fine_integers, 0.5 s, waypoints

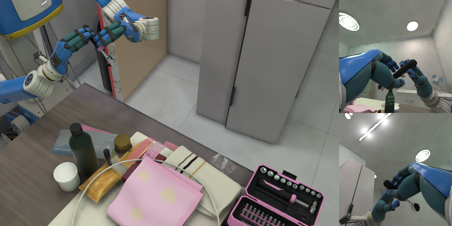R 553 -120 265, 30 94 16, 44 -28 85, 15, tips 15 30 124, 22 60 125, 5 60 125. L 584 -114 247, -32 -93 -17, -48 31 -82, 35, tips 15 -22 125, 21 -72 125, 4 -72 126. Base. Camera 1206 -658 837, -37 55 -75, 83 56 0
55327,-12039,26527,-7850,-17669,-22525,1519,1520,3017,12396,2250,6027,12469,474,6045,12501,58428,-11428,24696,2697,-20258,15411,3511,1531,-2185,12457,2102,-7174,12522,423,-7217,12572,0,0,0

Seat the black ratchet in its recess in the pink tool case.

55313,-12032,26561,-7835,-17680,-22536,53,1533,6024,11110,2061,4358,11778,474,4645,11801,58270,-11451,24938,2699,-20261,15418,1699,1546,-3191,12460,2099,-6485,12523,425,-6122,12576,0,0,0
